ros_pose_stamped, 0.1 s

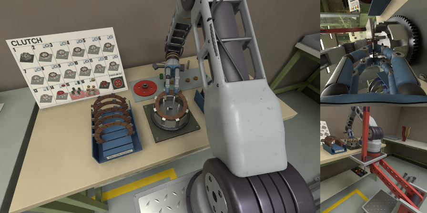R 678 -20 976, -87 36 -33, 30 -13 -94, 0, tips 18 -6 146, 18 6 146, -18 6 146, -18 -6 146. Base. Head -19 49. Camera 287 165 1373, 62 -21 -76, -32 -95 0
pose: {position: {x: 0.6781, y: -0.0204, z: 0.9756}, orientation: {x: -0.678, y: -0.453, z: 0.322, w: 0.481}}
gripper: {position: 0.0000}
thumb: {thumb_x: 0.0185, thumb_y: -0.0056, thumb_z: 0.1457}
index: {index_x: 0.0184, index_y: 0.0061, index_z: 0.1455}
middle: {middle_x: -0.0184, middle_y: 0.0056, middle_z: 0.1458}
ring: {ring_x: -0.0184, ring_y: -0.0062, ring_z: 0.1455}
base: {forward: 0.0000, left: 0.0000, turn_left: 0.000}
head: {pan: -0.331, tilt: 0.857}

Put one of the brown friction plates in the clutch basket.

pose: {position: {x: 0.6781, y: -0.0204, z: 0.9666}, orientation: {x: -0.678, y: -0.453, z: 0.322, w: 0.481}}
thumb: {thumb_x: 0.0184, thumb_y: 0.0204, thumb_z: 0.1287}
index: {index_x: 0.0184, index_y: -0.0299, index_z: 0.1195}
middle: {middle_x: -0.0184, middle_y: -0.0304, middle_z: 0.1198}
ring: {ring_x: -0.0184, ring_y: 0.0298, ring_z: 0.1195}
base: {forward: 0.0000, left: 0.0001, turn_left: 0.000}
